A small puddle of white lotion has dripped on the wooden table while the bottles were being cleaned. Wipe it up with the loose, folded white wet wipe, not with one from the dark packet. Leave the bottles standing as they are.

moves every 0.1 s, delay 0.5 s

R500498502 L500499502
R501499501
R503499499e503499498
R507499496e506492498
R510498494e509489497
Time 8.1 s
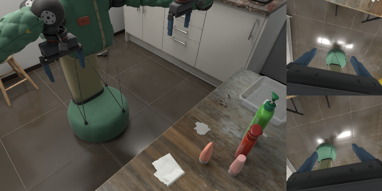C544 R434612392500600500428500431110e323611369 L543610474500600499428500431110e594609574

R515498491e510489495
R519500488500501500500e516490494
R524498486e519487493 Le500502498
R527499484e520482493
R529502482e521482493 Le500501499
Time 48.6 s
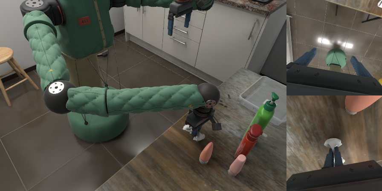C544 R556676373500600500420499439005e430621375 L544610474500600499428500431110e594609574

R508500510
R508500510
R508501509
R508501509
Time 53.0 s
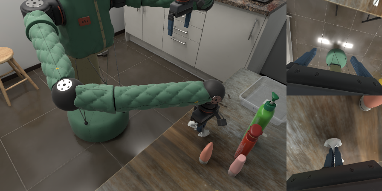C544 R562676377500600500421500439005e434621377 L544610474500600499428500431110e594609574

R491500492
R491500493
R492501493
R492501493
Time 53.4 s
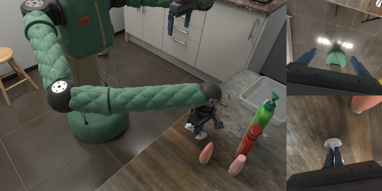C544 R558676374500600500421500439005e431621375 L544610474500600499428500431110e594609574

R492501493
R493501494e501500501
R493501494
R493501495
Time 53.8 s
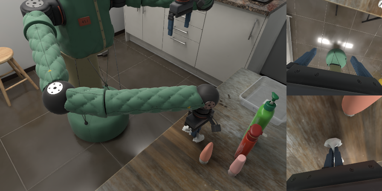C544 R555676371500600500421500439005e428621374 L544610474500600499428500431110e594609574

R495501497
R497501498
hold
hold
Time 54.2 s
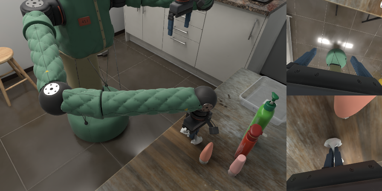C544 R553676368500600500421500439005e426621373 L544610474500600499428500431110e594609574

R498499499
R497497499
R495492499
R493486499
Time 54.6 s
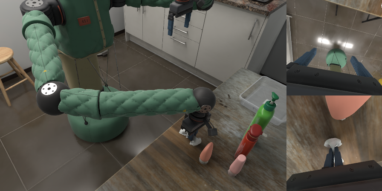C544 R551676367500600500421500439005e424621372 L544610474500600499428500431110e594609574

R491482497
R488481494
R483480489
R478480485
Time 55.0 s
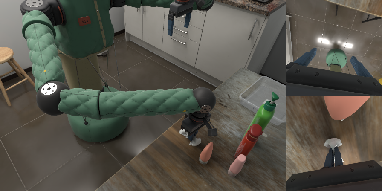C544 R551675366500600500421500439005e424620372 L544610474500600499428500431110e594609574

R475482480e483492493
R474486476
R473489472
R473493471
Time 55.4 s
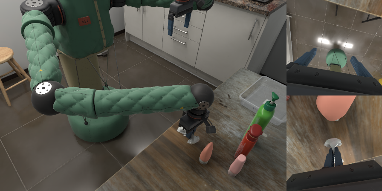C544 R548669365500600500421500439005e421618370 L544610474500600499428500431110e594608574

R474497470
R477501470
R483505473e496501499
R487509475
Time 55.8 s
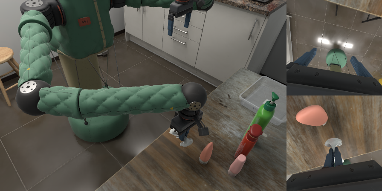C544 R538662357500600500421500439005e411614366 L544610474500600499428500431110e594609574

R491511480
R494513484
R498513487
R500513491
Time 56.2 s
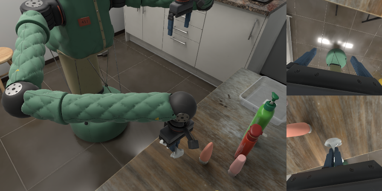C544 R528661344500600500421500439005e403614364 L544610474500600499428500431110e594609574

R500512495
R500510498
R501509499
R501507500
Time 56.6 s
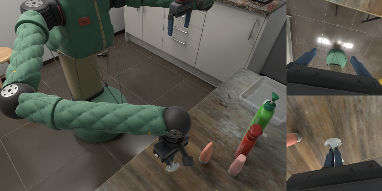C544 R524667335500600500421500439005e400615364 L544610474500600500428500431110e594609574

R500504500
R500501500
hold
R499499501
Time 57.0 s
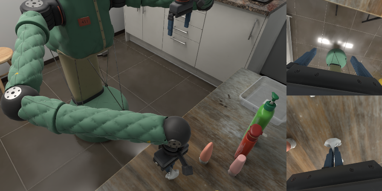C544 R524672332500600500421500439005e401618364 L544610474500600500428500431110e594609574

hold
hold
R499498500500500500523
hold
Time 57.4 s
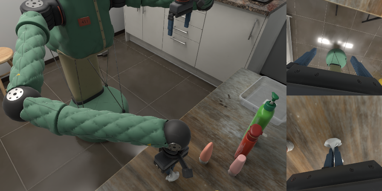C544 R524675331500600500421500439005e402619364 L544610474500600499428500431110e594609574

hold
hold
R499498501500500500527
hold
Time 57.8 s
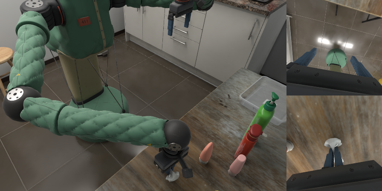C544 R524675331500600500421500439005e402619364 L544610474500600499428500431110e594609574

hold
hold
R499498501500500500528
hold
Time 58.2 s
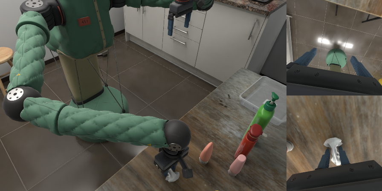C544 R524675331500600500421500439028e402619364 L544610474500600499428500431110e594609574

hold
R499498500
R499498500500500500527
hold
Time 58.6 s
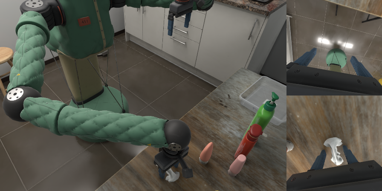C544 R524675331499600500421500439055e402619364 L544610474500600499428500431110e594609574

hold
hold
R499497501
R499495501
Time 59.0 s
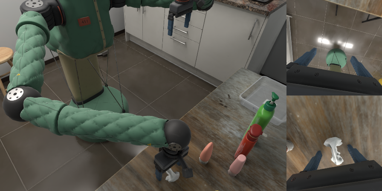C544 R524675331499600500421500439083e402619364 L544610474500600499428500431110e594609574

R499492500
R499488500
R498483501
R497477502e505492501
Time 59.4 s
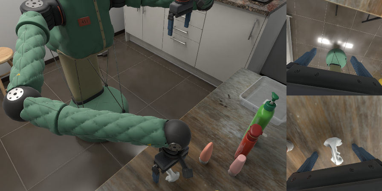C544 R524675331499600500421500439110e402619364 L544610474500600499428500431110e594609574

R496473502e505488500
R494470503
R492469505
R491467506
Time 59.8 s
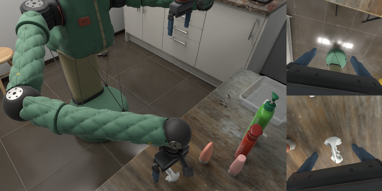C544 R524672331499600500421500439110e402618364 L544610474500600500428500431110e594609574

R488467508
R486468511
R483469513
R479472514e486492498
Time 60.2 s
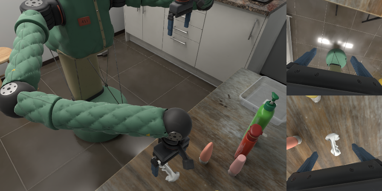C544 R523662332499600500421500439110e400613363 L544610474500600500428500431110e594609574

R476474515e483491497
R472475517e480491497
R471479518
R471479519
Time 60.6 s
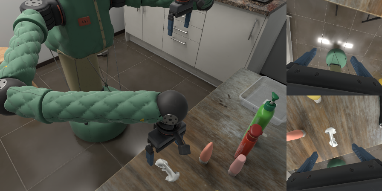C544 R518648335500600500421500439110e395608362 L544610474500600499428500431110e594609574

R471484519
R473488518
R475491517
R479493515
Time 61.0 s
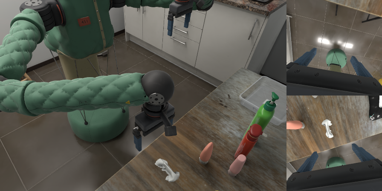C544 R508638342500600500421499439110e385604360 L543610474500600500428500431110e594609574

R483494513
R487495509
R492496506
R496497503
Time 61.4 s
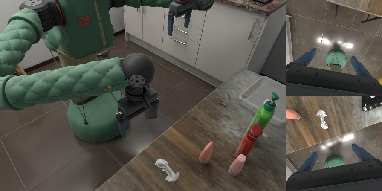C544 R497631349500600500421500439110e373602360 L543610474500600499428500431110e594609574

hold
hold
hold
hold
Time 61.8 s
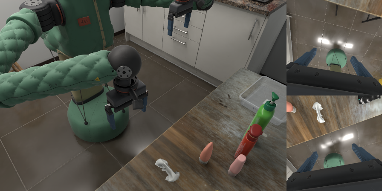C544 R489629354500600500421500439110e366602360 L543610474500600500428500431110e594609574

hold
hold
R499499501
hold
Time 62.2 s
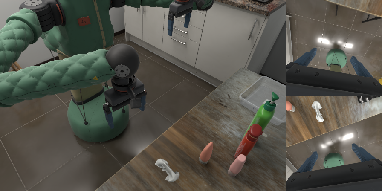C544 R488629355499600500421500439110e365602360 L544610474500600500428500431110e594609574

hold
hold
hold
hold
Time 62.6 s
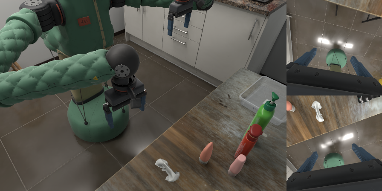C544 R488629355499600500421500439110e365602360 L543610474500600500428500431110e594609574

hold
hold
hold
hold
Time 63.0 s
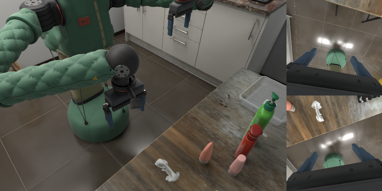C544 R488629355499600500421500439110e365602360 L544610474500600500428500431110e594609574

hold
hold
hold
hold
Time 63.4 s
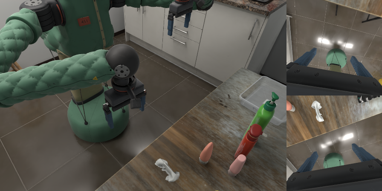C544 R488629355499600500421500439110e365602360 L544610474500600500428500431110e594609574

done
